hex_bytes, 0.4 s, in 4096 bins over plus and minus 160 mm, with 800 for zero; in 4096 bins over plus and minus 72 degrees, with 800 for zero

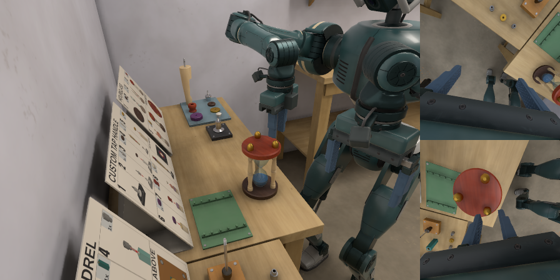R 157 386 669, -1 100 0, 70 1 72, 33. L 248 343 392, 0 100 0, -57 0 82, 110. Base. Camera 1423, -4 52 85, 100 7 0

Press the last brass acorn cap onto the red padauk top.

8838DF5EF800800800B3E800800800800800800000800800800
